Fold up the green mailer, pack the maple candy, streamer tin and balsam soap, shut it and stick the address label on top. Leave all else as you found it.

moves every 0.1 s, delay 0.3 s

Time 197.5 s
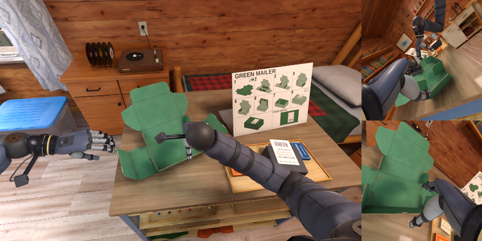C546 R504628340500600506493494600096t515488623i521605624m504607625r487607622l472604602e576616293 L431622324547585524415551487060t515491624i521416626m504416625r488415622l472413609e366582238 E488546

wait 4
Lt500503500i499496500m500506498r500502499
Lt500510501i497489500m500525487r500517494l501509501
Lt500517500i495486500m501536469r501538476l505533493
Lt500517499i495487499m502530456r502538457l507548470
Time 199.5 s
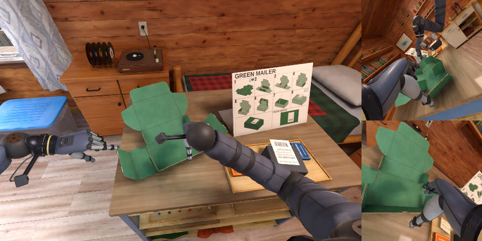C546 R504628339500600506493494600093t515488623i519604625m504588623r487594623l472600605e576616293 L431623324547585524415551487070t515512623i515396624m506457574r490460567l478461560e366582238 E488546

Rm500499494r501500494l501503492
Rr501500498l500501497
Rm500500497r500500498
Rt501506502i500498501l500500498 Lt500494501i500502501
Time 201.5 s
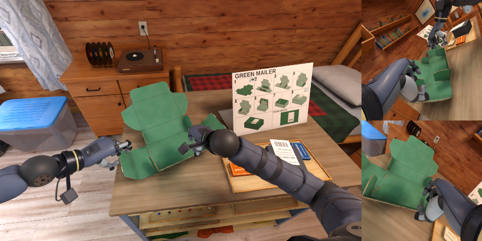C546 R508631338486599510473487595016t517525605i517568606m506544573r490541565l479540559e594613283 L450623321534589530436546438019t516477606i517429607m506457574r490460566l478461559e363571238 E488546

R505503498501493504500 L520500498496483500500
R506503498502493504500 L522500498496482500500
R507503499502493504500 L522500498495482499500
R506503499502493504500 L523501498495482499500
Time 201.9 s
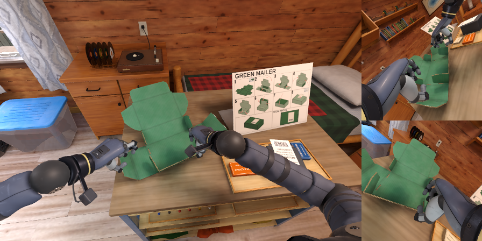C546 R510631338483598511467484593020t517522606i517571607m506543574r490540566l479540559e599611281 L456623320529591531448542426019t517477606i517429608m506457574r490460566l478461559e366584238 E488546

R506503499502493504500 L523504498496482499500
R505503499501493504500 L524506499496482499500
R506503498501493504500 L525508500497483498500
R506503498502493504500 L527511502498483497500e543531515
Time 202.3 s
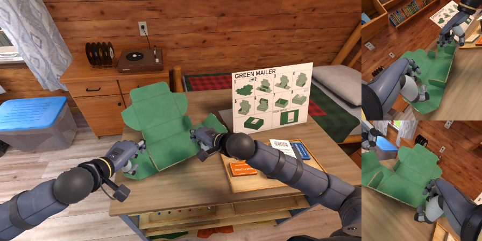C546 R512632337476596511459480589020t517522606i517571607m506543575r490540566l479540559e606607277 L464624319522593531470537412020t517477606i517428608m506457575r490460566l478461559e376599243 E488546

R506503499502493504500 L527514503499482496500e545529511
R505503499502493504500 L528515504499482495500
R505503498502493503500 L528516504500483495500
R506503498501493503500 L528516505500483496500
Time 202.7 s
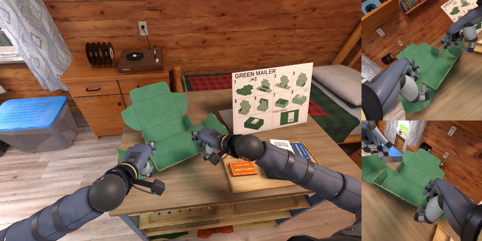C546 R514634336469595510451475583020t517522606i517571607m506543575r490540566l479540559e612601274 L475627320517593532495533406020t517478606i517428608m506457575r490460566l478461559e393614250 E488546

R505502499501495503500 L522513503500486497500
L512506502500493498500
R500501500500499501500
L499500500500500500500
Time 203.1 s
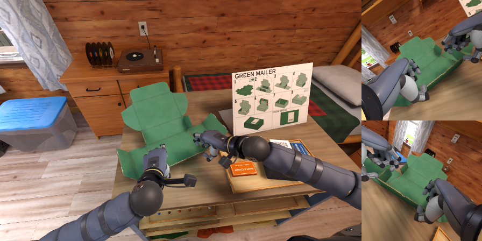C546 R516635336464593509444470577020t517522606i517571607m506543575r490540566l479540559e617595273 L486634322515592535522532408020t517478606i517428608m506457575r490460566l478461559e414625252 E488546

hold
hold
R499512503501501501500t501505500i501495500 L498513504502500500500t500495500i500505500
R497524507503501502500 L496525507503499501500e492501494
